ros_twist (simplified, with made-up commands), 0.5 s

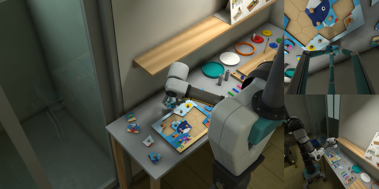R 518 -232 69, 25 -15 -96, 87 46 16, 8, tips 0 -11 199, 9 5 199, -8 5 199. Base. Camera -224 515 1262, 54 -41 -73, -64 -77 -4

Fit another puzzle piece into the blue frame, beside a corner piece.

twist: {linear: {x: -0.142, y: -0.125, z: -0.022}, angular: {x: 0.06, y: 0.07, z: -1.26}}
gripper: {position: 0.000}
thumb: {thumb_x: 0.000, thumb_y: 0.000, thumb_z: 0.000}
index: {index_x: 0.000, index_y: 0.000, index_z: 0.000}
middle: {middle_x: 0.000, middle_y: 0.000, middle_z: 0.000}
cmd_vel: {linear: {x: 0.000, y: 0.000}, angular: {z: 0.000}}
